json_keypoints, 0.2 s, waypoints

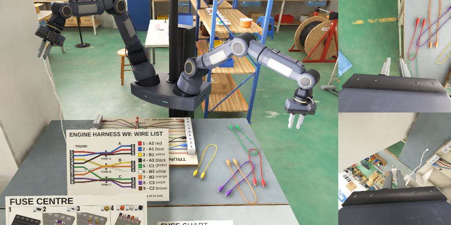R 647 -289 497, 63 -9 -77, -67 45 -60, 11. L 231 759 232, 0 0 -100, 37 -93 0, 23. Base. Camera 1320 749 878, -74 -43 -52, -50 87 0
{"right": {"points": [571.1, -278.7, 589.5, 657.2, -296.3, 506.3, 636.2, -282.2, 487.6]}, "left": {"points": [231.0, 758.9, 352.5, 239.2, 738.9, 232.5, 223.1, 779.0, 232.5]}, "base": [0.0, 0.0, 0.000]}

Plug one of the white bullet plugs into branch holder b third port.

{"right": {"points": [580.2, -291.4, 563.4, 653.3, -304.7, 468.6, 638.3, -295.6, 458.0]}, "left": {"points": [230.8, 758.9, 352.5, 239.0, 738.9, 232.5, 222.9, 779.1, 232.5]}}
